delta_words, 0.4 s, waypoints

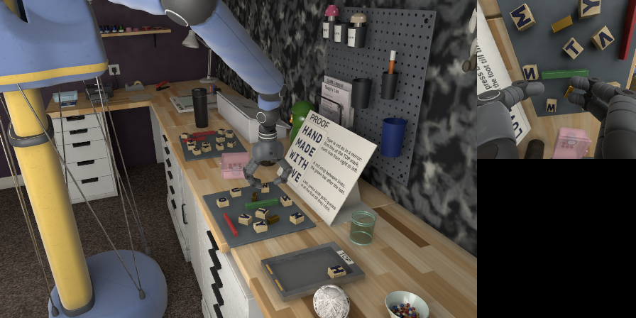R 79 625 1155, 0 100 5, -99 1 -13, 41, tips 0 -32 159, 15 31 160, -15 31 161. Base. Camera 1460, -2 41 91, 100 4 0

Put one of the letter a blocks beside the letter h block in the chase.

R left 49 up 5 away 112 tipaway 1 cw 3 tipleft 1 open 1t500500500i500500500m500500500 B500500500
